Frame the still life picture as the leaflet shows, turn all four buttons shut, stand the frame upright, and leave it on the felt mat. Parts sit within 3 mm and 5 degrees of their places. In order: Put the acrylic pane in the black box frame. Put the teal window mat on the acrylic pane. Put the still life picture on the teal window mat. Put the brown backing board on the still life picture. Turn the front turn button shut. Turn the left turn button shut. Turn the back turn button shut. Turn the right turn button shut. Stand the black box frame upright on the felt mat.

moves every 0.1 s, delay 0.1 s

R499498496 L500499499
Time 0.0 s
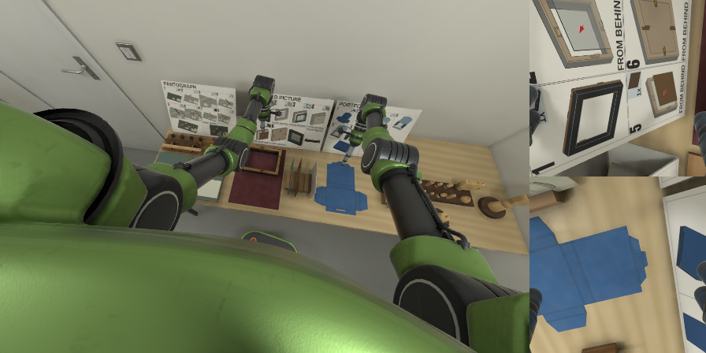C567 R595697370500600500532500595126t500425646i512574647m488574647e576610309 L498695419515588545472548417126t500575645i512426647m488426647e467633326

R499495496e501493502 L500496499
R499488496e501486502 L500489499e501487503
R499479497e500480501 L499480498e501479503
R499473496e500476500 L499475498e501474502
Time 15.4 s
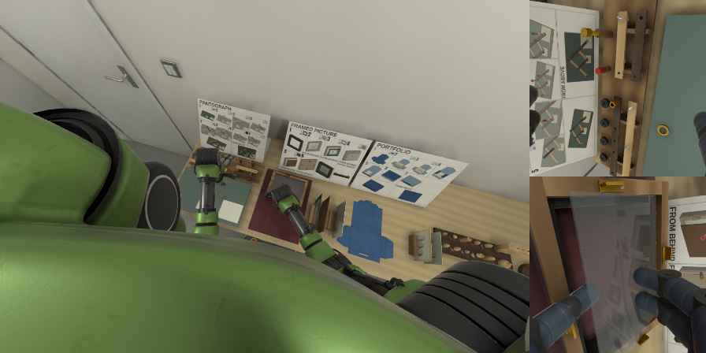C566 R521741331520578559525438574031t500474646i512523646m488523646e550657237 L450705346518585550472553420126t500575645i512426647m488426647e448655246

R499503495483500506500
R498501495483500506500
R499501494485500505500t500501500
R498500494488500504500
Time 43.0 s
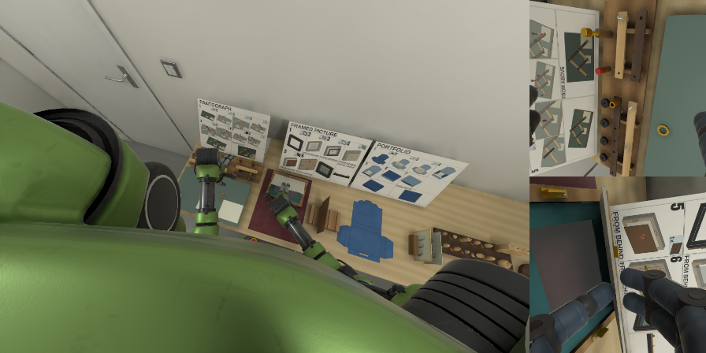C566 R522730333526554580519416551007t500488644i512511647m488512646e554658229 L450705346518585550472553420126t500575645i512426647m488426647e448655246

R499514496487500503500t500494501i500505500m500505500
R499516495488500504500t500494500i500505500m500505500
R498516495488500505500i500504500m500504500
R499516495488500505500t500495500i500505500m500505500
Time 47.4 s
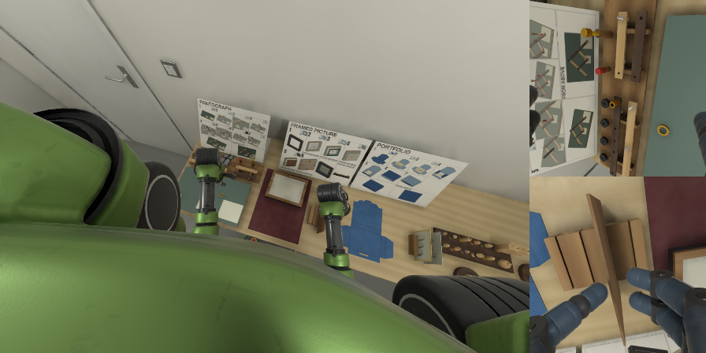C566 R569713297498600503407497536016t500483645i512516647m488517647e552656216 L450705346518585550472553420126t500575645i512426647m488426647e448655247

hold
hold
hold
R499506499
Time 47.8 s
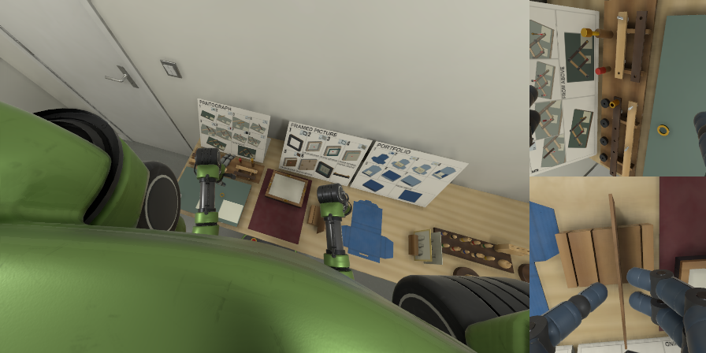C566 R570713296500600500404500529017t500483645i512516647m488517647e552656215 L450705346518585550472553420126t500575645i512426647m488426647e448655246

R499513499
R499519499
R500521499t500502500i500498500m500497500
R500520499t500503499i500497499m500497499
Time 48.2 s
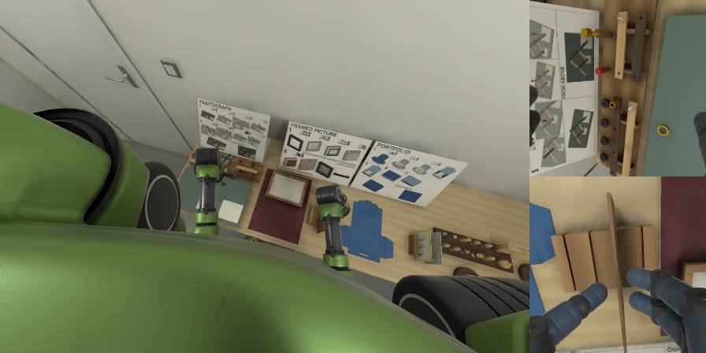C566 R570718296500600500404500529017t500483645i512516647m488517647e552656215 L450705346518585550472553420126t500575645i512426647m488426647e448655247

R500516499t500502500i500498500m500498500
R500510500t500504499i500496499m500497499
Rt500500501i500499500m500500501
Rt500503499i500497499m500497499
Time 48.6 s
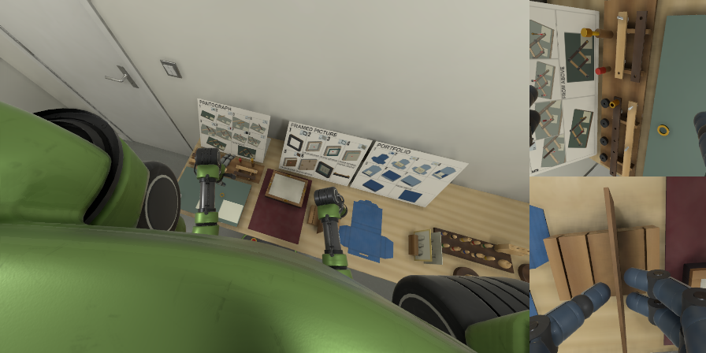C566 R570723296500600500404500529010t500486645i512513646m488513646e552656216 L450705346518585550472553420126t500575645i512426647m488426647e448655246

Rt500502501i500497501m500497501
Rt500504500i500496500m500495500
Rt500503501i500496501
Rt500504500i500495500m500494500
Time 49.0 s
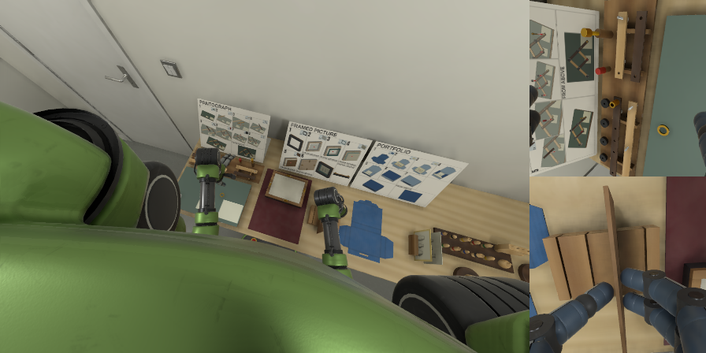C566 R570724296500600500404500529004t500489645i512510647m488510647e552656216 L450705346518585550472553420126t500575645i512426647m488426647e448655246

Rt500504500i500495500m500495500
Rt500501500i500498500m500498500
Rt500509496i500493497m500494497
Rt500517490i500487493m500487493
Rt500523486i500482490m500482490
hold
Ri500482491
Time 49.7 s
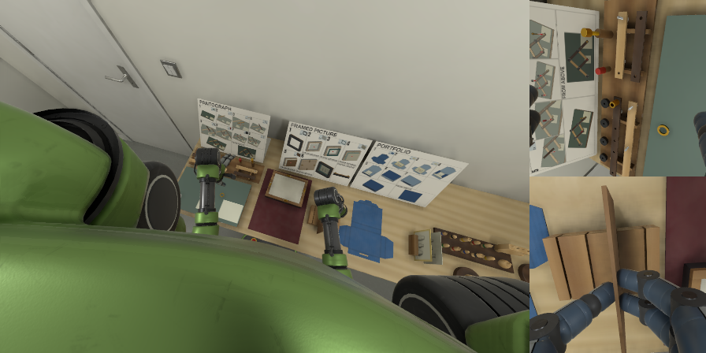C566 R570724296500600500404500529000t500492644i512506646m488506646e552656216 L450705346518585550472553420126t500575645i512426647m488426647e448655246

Rt500521488
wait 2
R500494499
R500486499
R500473499
R499463499
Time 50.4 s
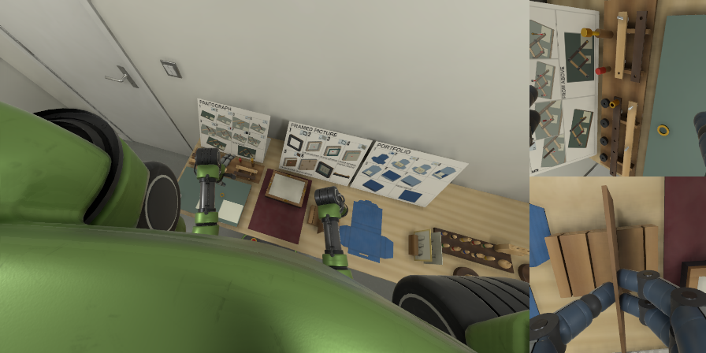C566 R570721296500600500404500529000t500492644i512506646m488506646e552656215 L450705346518585550472553420126t500575645i512426647m488426647e448655246

R497460501504505502500
R494464502508511504500
R490471505511516506500
R487478507513518507500
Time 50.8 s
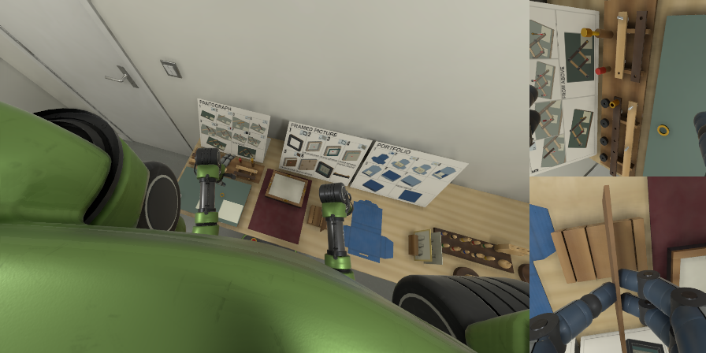C566 R569708297497600506407495536000t500493644i512506646m488506646e552656214 L450705346518585550472553420126t500575645i512426647m488426647e448655246

R484484510513518507500
R481490511513518507500
R478494513513518507500
R476498514513518507500
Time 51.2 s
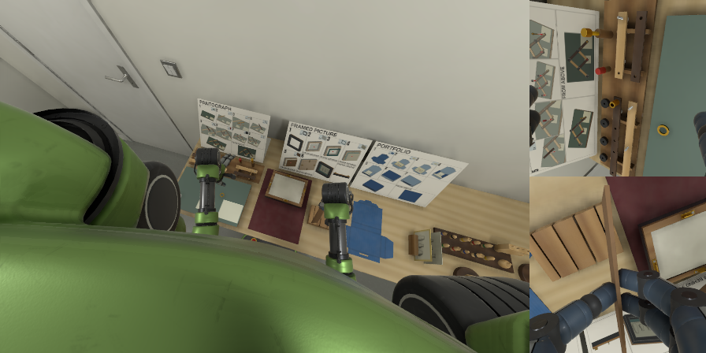C566 R563703301493597523418481554000t500493644i512506646m488506646e552656212 L450705346518585550472553420126t500575645i512426647m488426647e448655247

R475502515513518507500
R474505516513518507500
R473508516513519507500
R472509517513519508500
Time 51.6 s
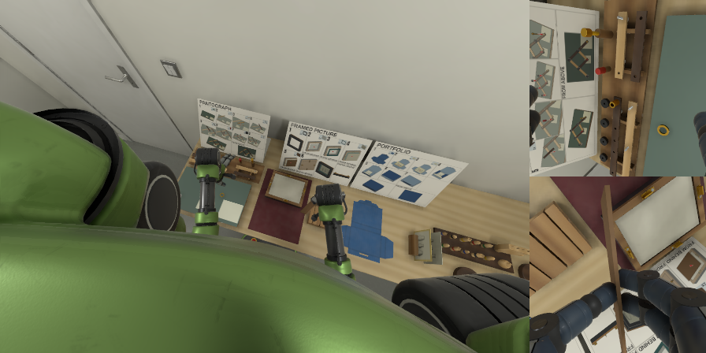C566 R554703307492591540434465566000t500493644i512506646m488506646e554655211 L450705346518585550472553420126t500575645i512426647m488426647e448655247

R471511517513518508500
R471513517513518508500
R470514518513518507500
R471515518513518507500
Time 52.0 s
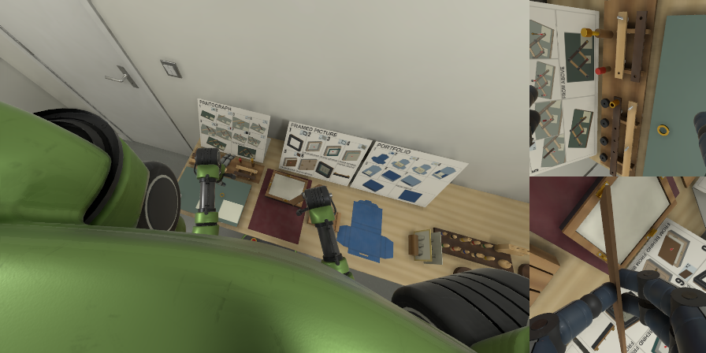C566 R544708314495583555453449572000t500493644i512506646m488506646e556655211 L450705346518585550472553420126t500575645i512426647m488426647e448655246

R471516518514518507500
R472517517514518507500
R473518516514518508500t500520489m500482490
R474517516513518508500
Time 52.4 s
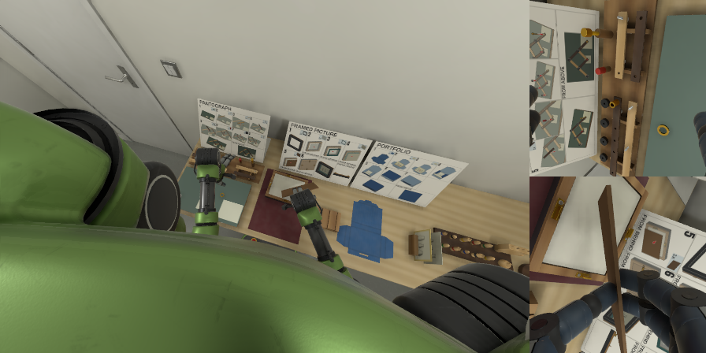C566 R534713321503573568474435571000t500493644i512506646m488506646e558656214 L450705346518585550472553420126t500575645i512426647m488426647e448655246

R476517514513518507500
R478517513513518507500
R480517512513518507500
R483517511512518508500
